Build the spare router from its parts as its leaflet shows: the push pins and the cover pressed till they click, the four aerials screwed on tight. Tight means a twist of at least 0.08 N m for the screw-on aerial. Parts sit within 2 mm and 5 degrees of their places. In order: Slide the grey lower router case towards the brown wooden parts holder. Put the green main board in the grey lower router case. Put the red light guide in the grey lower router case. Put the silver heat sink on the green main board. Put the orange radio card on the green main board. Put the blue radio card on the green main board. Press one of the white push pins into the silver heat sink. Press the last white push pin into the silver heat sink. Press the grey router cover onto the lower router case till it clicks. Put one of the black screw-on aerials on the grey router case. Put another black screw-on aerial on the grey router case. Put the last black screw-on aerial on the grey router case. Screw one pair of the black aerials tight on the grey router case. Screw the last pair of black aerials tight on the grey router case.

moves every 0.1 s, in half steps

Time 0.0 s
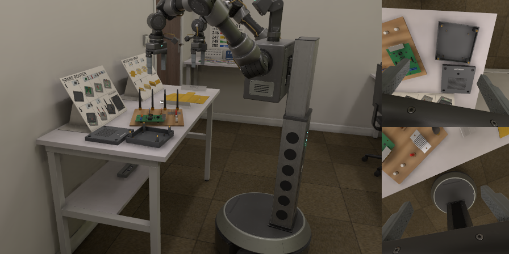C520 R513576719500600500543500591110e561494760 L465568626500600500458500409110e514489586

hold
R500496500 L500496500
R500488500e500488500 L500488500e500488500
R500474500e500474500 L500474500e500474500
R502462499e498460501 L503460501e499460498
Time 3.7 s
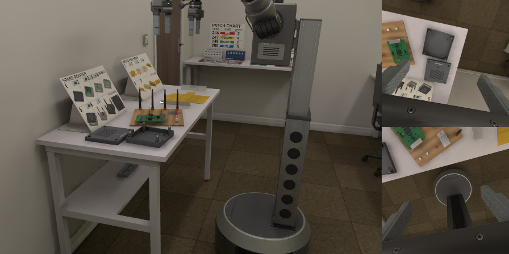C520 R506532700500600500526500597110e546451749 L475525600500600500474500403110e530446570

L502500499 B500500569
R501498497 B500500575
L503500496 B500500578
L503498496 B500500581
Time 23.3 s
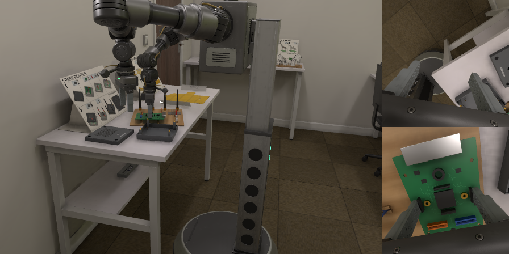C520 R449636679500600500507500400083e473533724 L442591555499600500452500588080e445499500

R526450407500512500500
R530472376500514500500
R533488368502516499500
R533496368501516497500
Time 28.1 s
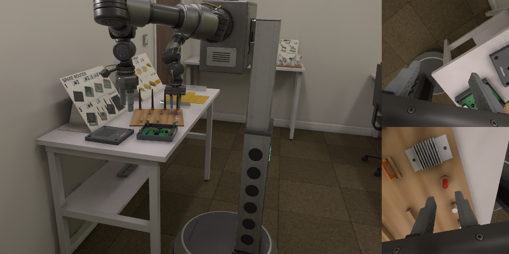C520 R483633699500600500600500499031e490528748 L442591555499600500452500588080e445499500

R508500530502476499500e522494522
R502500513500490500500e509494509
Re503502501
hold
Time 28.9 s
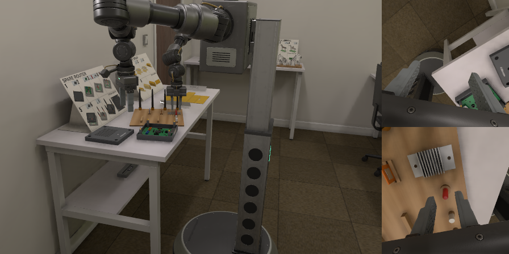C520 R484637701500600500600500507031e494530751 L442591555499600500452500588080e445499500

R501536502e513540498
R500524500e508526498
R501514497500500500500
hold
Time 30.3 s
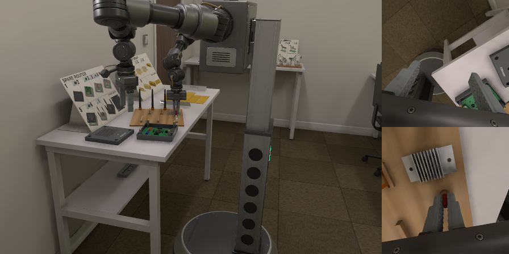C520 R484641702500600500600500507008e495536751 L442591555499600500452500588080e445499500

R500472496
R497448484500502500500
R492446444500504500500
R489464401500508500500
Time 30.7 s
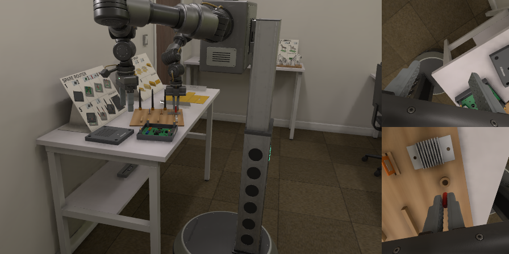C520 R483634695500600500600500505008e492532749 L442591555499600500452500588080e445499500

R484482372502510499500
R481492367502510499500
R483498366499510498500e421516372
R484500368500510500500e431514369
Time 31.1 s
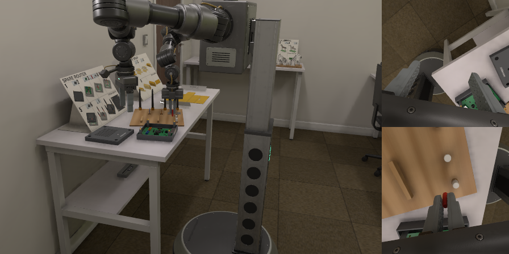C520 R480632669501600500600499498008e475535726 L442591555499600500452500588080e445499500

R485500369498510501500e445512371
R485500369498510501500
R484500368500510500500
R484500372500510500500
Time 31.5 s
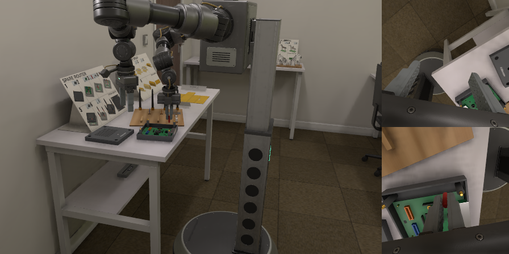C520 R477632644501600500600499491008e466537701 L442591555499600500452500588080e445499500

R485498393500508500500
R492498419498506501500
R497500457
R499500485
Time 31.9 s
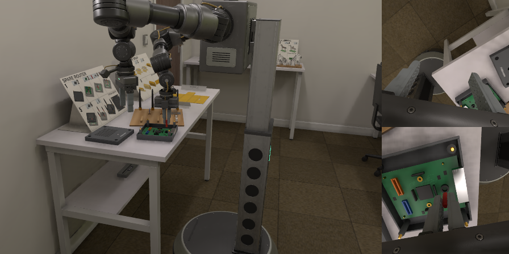C520 R475632630500600500599500487008e465539685 L442591555499600500452500588080e445499500

hold
R499500503500500500500
R500500500
R500504500
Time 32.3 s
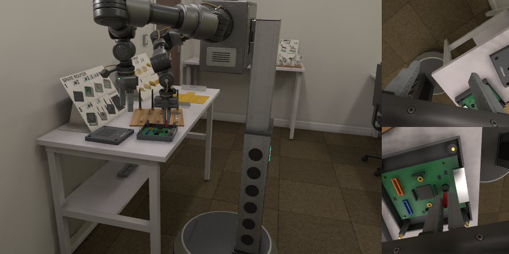C520 R475632630500600500599500487008e465539685 L442591555499600500452500588080e445499500

R500510500
R499518503
R499520503501500502500
R499518503
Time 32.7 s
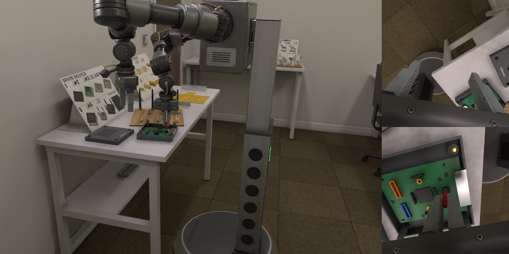C520 R475635630500600500599500487008e465541684 L442591555499600500452500588080e445499500

R502514499
R502514499
R500520500
R500520500
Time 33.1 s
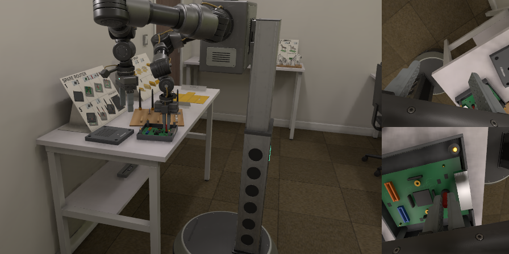C520 R475639630500600500599500488008e466543684 L442591555499600500452500588080e445499500

R500512500
R500504500
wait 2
R500502500500500500515
R500502500500500500512
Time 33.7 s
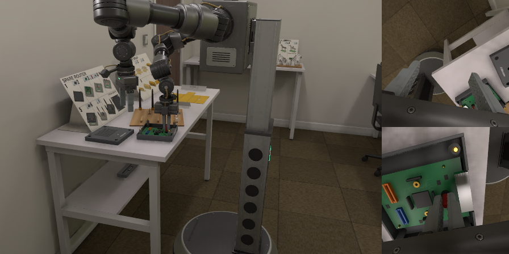C520 R475639630500600500599500488008e466544684 L442591555499600500452500588080e445499500

hold
hold
hold
hold
R500486500
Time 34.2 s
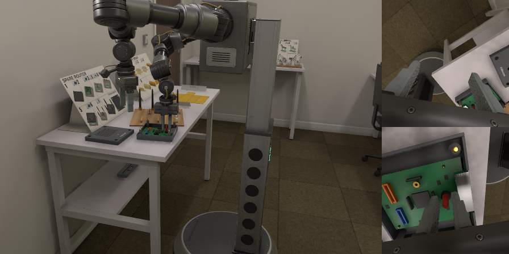C520 R475640630500600500599500488020e467544684 L442591555499600500452500588080e445499500

R500462500
R503448523500498500500
R505456564500496500500
R507474606502494499530
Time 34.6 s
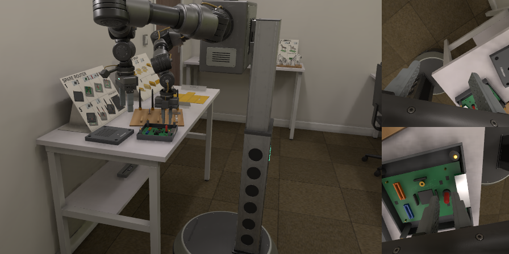C520 R475632634499600500599501489020e465539689 L442591555499600500452500588080e445499500

R507492628499492498500
R510502638499492498500
R511506640500492500500
R512506637502492499500
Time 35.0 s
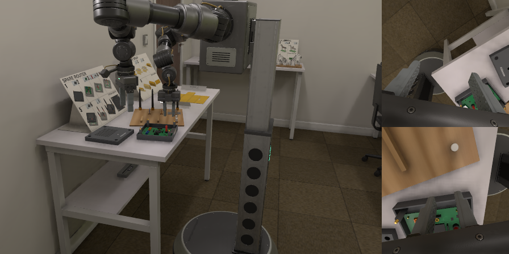C520 R477631660500600500600500494037e470536715 L442591555499600500452500588080e445499500

R509506636500490500500
R509506640500490500500e573478625
R511508640500492500500e579472619
R510506638500492500500e587476609
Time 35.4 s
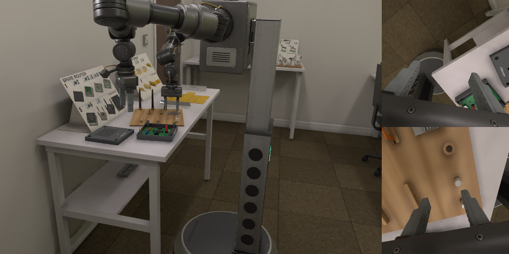C520 R478633687500600500600500500050e483532739 L442591555499600500452500588080e445499500

R509506636500492500500e594480601
R508506621500492500500
R508504597500494500500
R506504566500496500500
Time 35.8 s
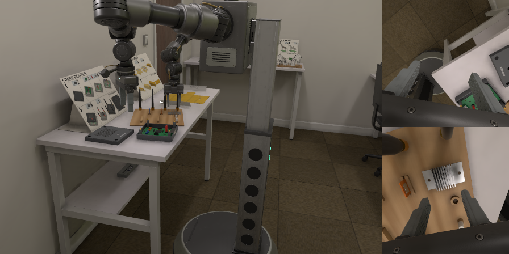C520 R480634711500600500600500505050e500528756 L442591555499600500452500588080e445499500

R501502533
R500500509
hold
hold
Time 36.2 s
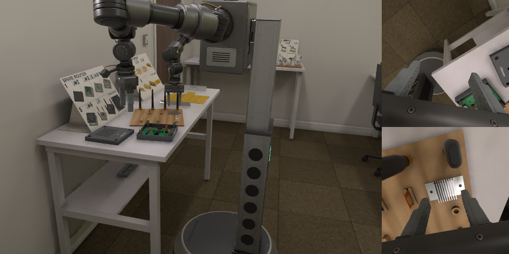C520 R480634715500600500600500506050e503528759 L442591555499600500452500588080e445499500

R501520497500498500500
R502538499
R502550499
R500542500
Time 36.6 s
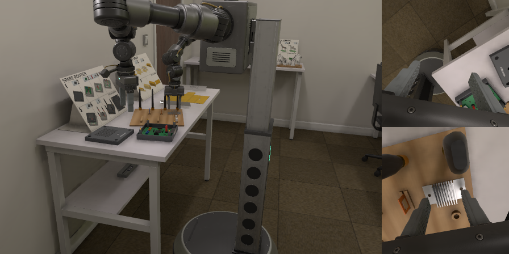C520 R480640715500600500600500507050e503532758 L442591555499600500452500588080e445499500

R500530500
R500516500
R500506500
hold
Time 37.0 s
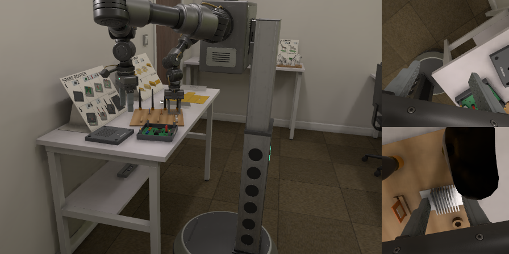C520 R480644715500600500600500507050e503535757 L442591555499600500452500588080e445499500

hold
R500500500500500500460
R500500500500500500460
R500500500500500500460
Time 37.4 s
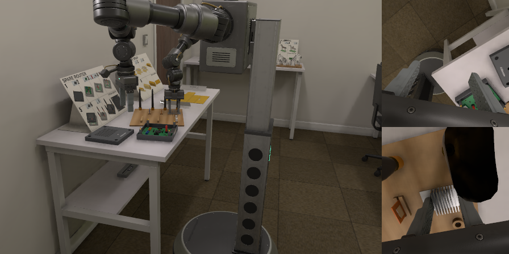C520 R480644715500600500600500507035e503535757 L442591555499600500452500588080e445499500

R500500500500500500461
hold
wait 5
R501466497500502500500
R498436487500508500500
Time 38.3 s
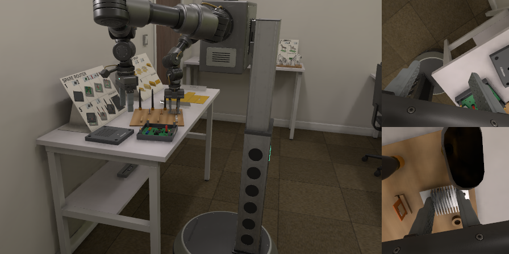C520 R480641715500600500600500506035e503534757 L442591555499600500452500588080e445499500

R489428450500530500500e463458483
R484444408501554497500
R477466376501572497500
R473484364502580499500
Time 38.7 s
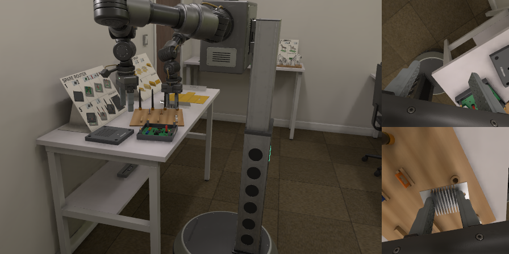C520 R477631697501600500595500470035e492529750 L442591555499600500452500588080e445499500

R473496359500584500500
R472500362500584500500
R475500363498584501500
R476500360500586500500e434520374
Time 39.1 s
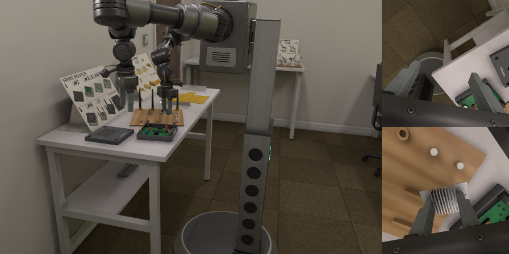C520 R472631670501600500565499424035e476535728 L442591555499600500452500588080e445499500

R476498360501586502500e436502362
R472498362501584502500e447498361
R474498366500580500500e460496368
R477500376498576501500e472496376
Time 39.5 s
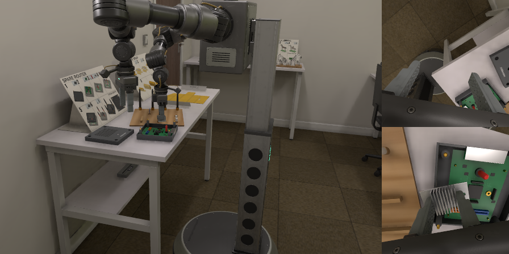C520 R467631643501600500515500401035e466536701 L442591555499600500452500588080e445499500

R484500403498560501500
R487500428498544501500
R493500463500524500500
hold
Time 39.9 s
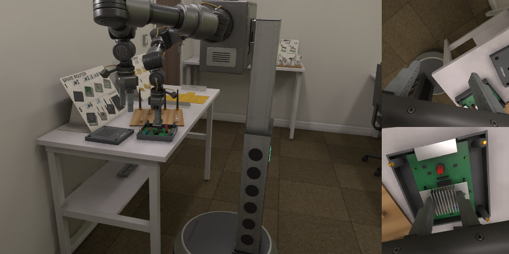C520 R465631631500600500488500401035e464537686 L442591555499600500452500588080e445499500

hold
hold
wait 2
R501498502
hold
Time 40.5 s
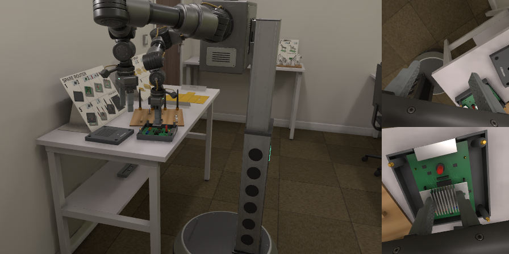C520 R465631631500600500488500401035e464537686 L442591555499600500452500588080e445499500

R499500503500502500500
hold
R500500500
hold
R502506499
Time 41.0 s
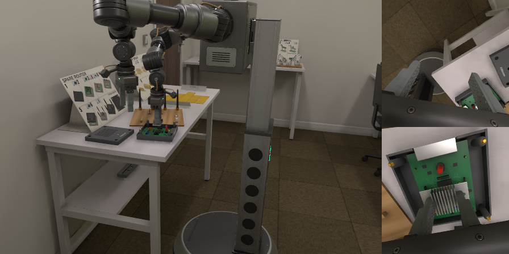C520 R465631631500600500487500401035e464537686 L442591555499600500452500588080e445499500

R502522499
R502534499
R500536500
R500532500
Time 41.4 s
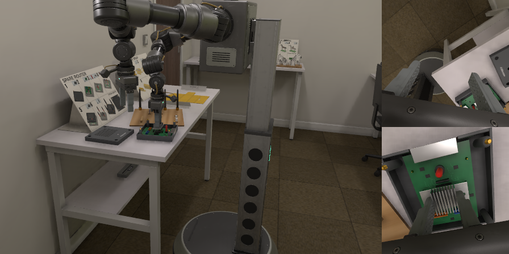C520 R465636631501600500488500401035e465540686 L442591555499600500452500588080e445499500

R498524501
R500520500
R500516500
R503512501
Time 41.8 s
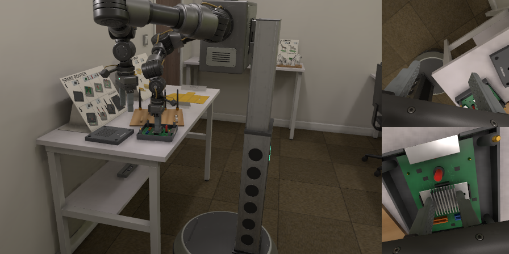C520 R465640631500600500487500401035e466543685 L442591555499600500452500588080e445499500

hold
R500502500
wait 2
R500502500500500500514
R500502500500500500510
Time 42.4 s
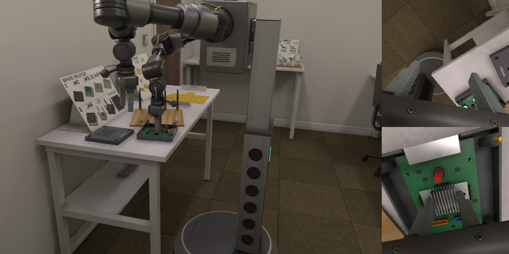C520 R465641631500600500487500401035e466544685 L442591555499600500452500588080e445499500

hold
hold
R501494502
R501474506500496500500
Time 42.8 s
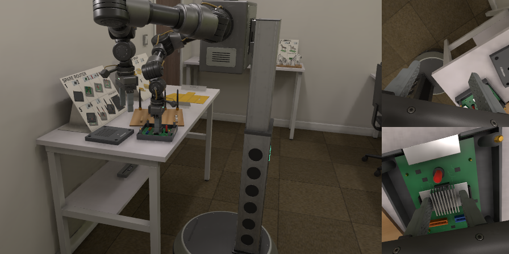C520 R465641631500600500487500401045e466544685 L442591555499600500452500588080e445499500

R499456516500490500500
R498458550500468500500
R498474590500444500477
R497490624500426500500e507456608
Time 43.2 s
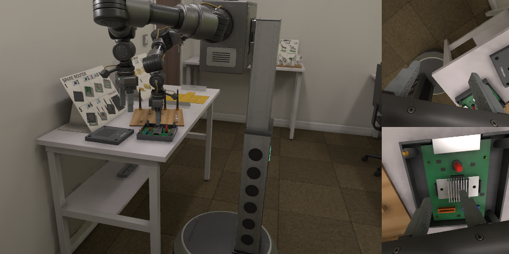C520 R464634640500600500507500400045e465537694 L442591555499600500452500588080e445499500

R497496633499420498500e515458613
R496500636499418498500e524462613
R497500633500418500500e531462608
R496500636500416500500
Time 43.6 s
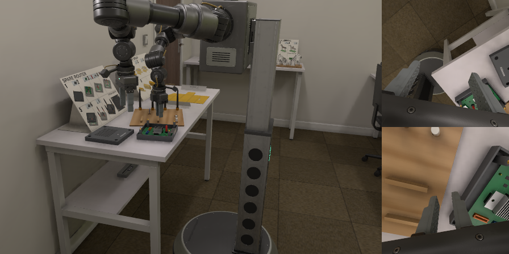C520 R463634666500600500558500418022e469529716 L442591555499600500452500588080e445499500

R496500636500416500500e549472609
R497502635500416500500e560486609
R497502635500418500500e569498604
R497502631500420500500e567492590
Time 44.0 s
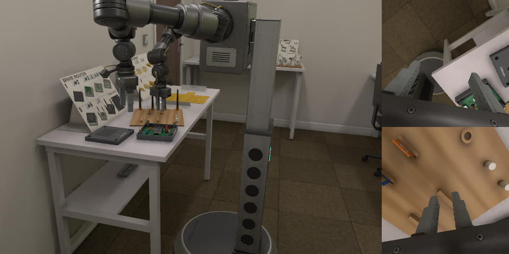C520 R462634693500600500593500462022e480525736 L442591555499600500452500588080e445499500

R497502620500426500500e565496577
R497500593500440500500e552500557
R498500568500456500500
R498500537500476500500
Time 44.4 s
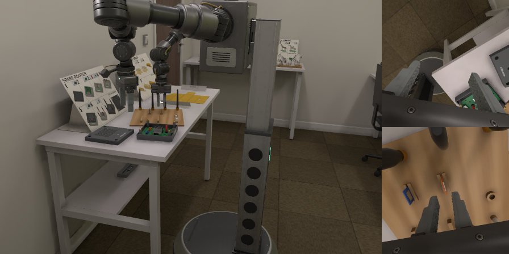C520 R462634712500600500600500503022e490525749 L442591555499600500452500588080e445499500

hold
hold
hold
hold
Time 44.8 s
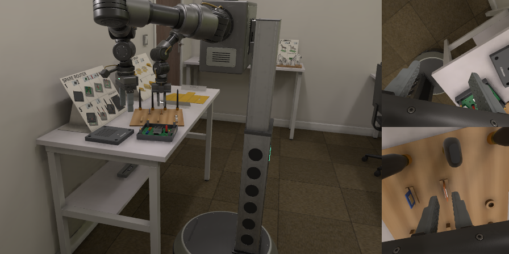C520 R461634714500600500600500507022e491525750 L442591555499600500452500588080e445499500

hold
R501500497
hold
hold
hold
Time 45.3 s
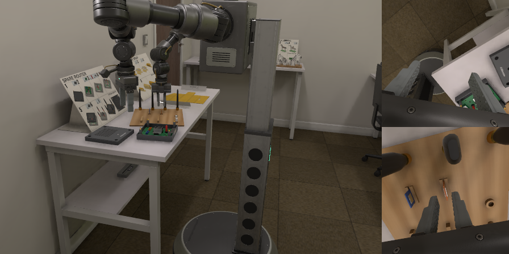C520 R461634713500600500600500507022e491525749 L442591555499600500452500588080e445499500

R501516502
R501532502
R503542501
R500538500
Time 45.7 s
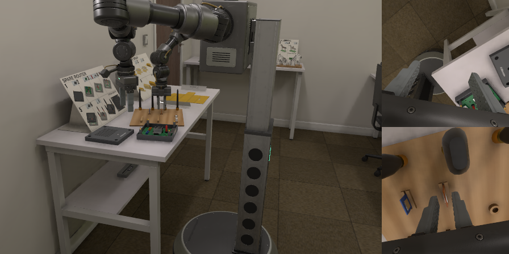C520 R462640714500600500600500507022e491528748 L442591555499600500452500588080e445499500

R500528500
R500514500
hold
hold
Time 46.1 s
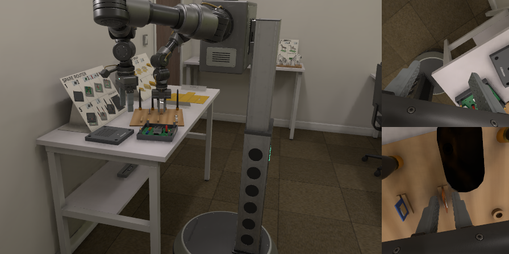C520 R462643714500600500600500507022e491531748 L442591555499600500452500588080e445499500

R500500500
R500500500500500500478
hold
hold
hold
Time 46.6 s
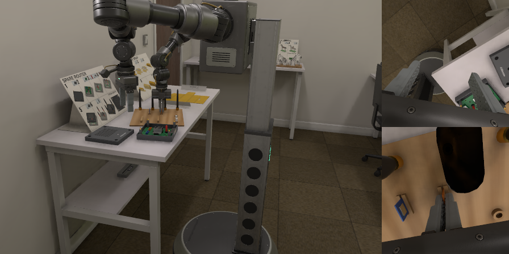C520 R462643714500600500600500507003e491531748 L442591555499600500452500588080e445499500

hold
hold
R499468498
R498438487
R493430445500504500500
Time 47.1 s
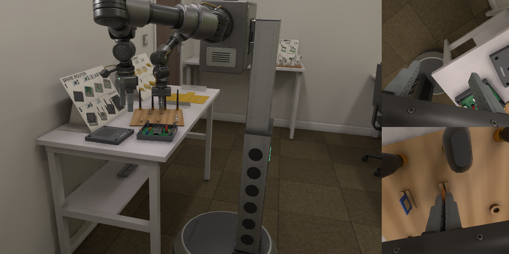C520 R461638713500600500600500507003e491527749 L442591555499600500452500588080e445499500

R492450402502508499500
R485472369502510499500
R481486358500510500500
R483498357499510498500
